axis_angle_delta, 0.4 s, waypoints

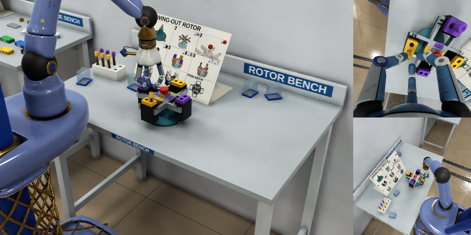R 336 -235 179, 1 0 -100, 98 -19 1, 22, tips 0 -19 146, 17 9 147, -16 9 146. Base. Camera -783 -1144 943, 69 49 -53, 57 -82 -1

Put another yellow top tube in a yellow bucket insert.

position: 7.4 13.9 1.0; rotation: -0.10 0.24 0.97 1.5; gripper: 2.3; thumb: 0.0 0.0 0.0; index: -0.1 0.0 0.0; middle: -0.1 0.1 0.0
base: 0.0 0.0 0.0
